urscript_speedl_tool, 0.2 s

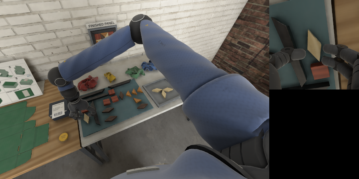R -336 698 380, 0 100 0, -99 0 -16, 35, tips 0 -29 158, 15 28 161, -15 28 161. Camera 1542, 0 74 67, 100 0 0

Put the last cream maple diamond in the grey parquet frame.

speedl(in_tool([0.000, -0.001, 0.013, 0.00, 0.00, 0.00]), a=5)
rq_move(196)
set_thumb([0.000, 0.000, 0.000])
set_index([0.000, 0.000, 0.000])
set_middle([0.000, 0.000, 0.000])
